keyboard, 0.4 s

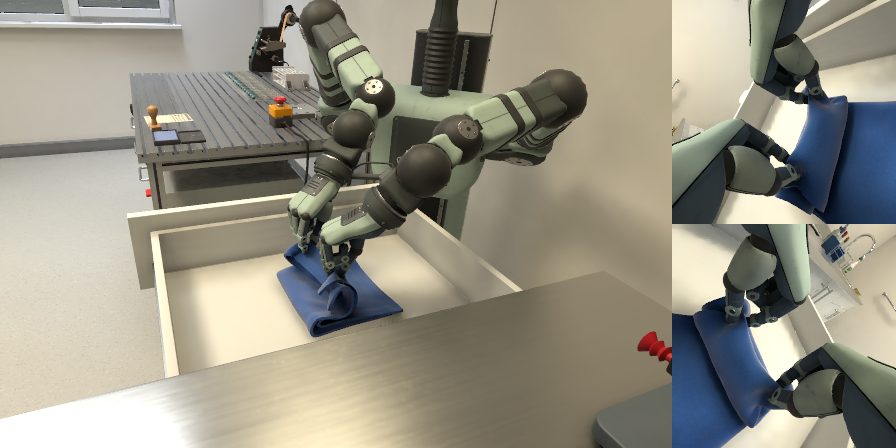R -27 382 665, -5 100 -2, -68 -4 -73, 0, tips 12 37 104, 13 51 105, 6 38 53, -8 36 47. L 20 380 587, -5 100 -1, 100 5 -5, 0, tips 12 -37 104, 13 -51 105, 6 -38 53, -8 -36 47. Camera 1221, 2 45 89, 100 -4 0

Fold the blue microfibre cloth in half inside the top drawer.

R> a42 r36 s17 k2 j5 L> a46 r36 s18 k2 j5
